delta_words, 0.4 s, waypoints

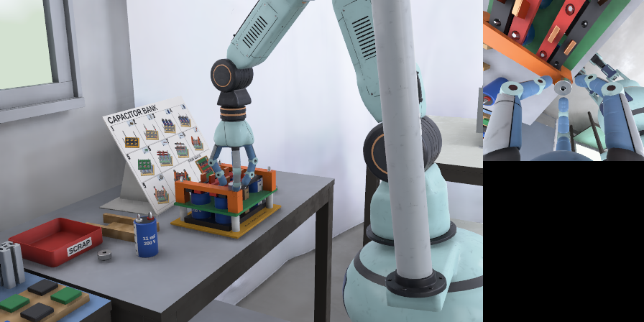R -24 358 1134, 0 100 0, 92 0 -40, 42, tips 0 -29 146, 25 15 147, -25 14 147. Base. Camera 493, -1 26 97, 100 2 0

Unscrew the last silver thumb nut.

R down 5 tipaway 0 close 17t500509501i492496500m509495500 B500500500
